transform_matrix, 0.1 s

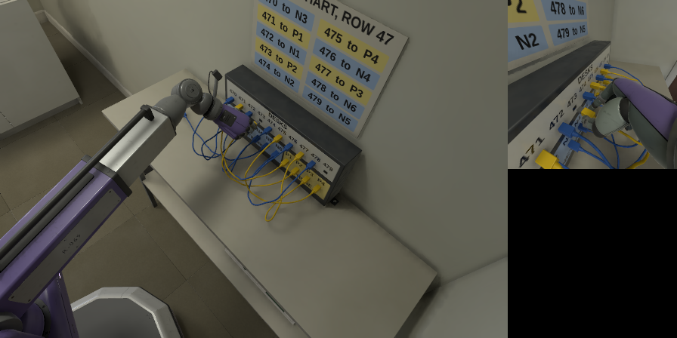R 782 231 161, 60 19 -78, 31 -95 1, 0, tips 19 36 122, 16 62 122, 7 33 70, -8 28 64, -17 31 56. Base. Camera 419 -312 873, 33 46 -82, 85 -52 5
matrix: 0.736 0.307 0.604 0.782 0.243 -0.952 0.187 0.231 0.632 0.010 -0.775 0.161; gripper: 0.000; thumb: 0.019 0.036 0.122; index: 0.016 0.062 0.122; middle: 0.007 0.033 0.070; ring: -0.008 0.028 0.064; little: -0.017 0.031 0.056
base: 0.000 0.000 0.000

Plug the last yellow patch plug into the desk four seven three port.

matrix: 0.733 0.356 0.580 0.786 0.294 -0.934 0.202 0.232 0.614 0.022 -0.789 0.162; thumb: 0.020 0.044 0.119; index: 0.017 0.053 0.120; middle: 0.007 0.033 0.069; little: -0.017 0.031 0.057
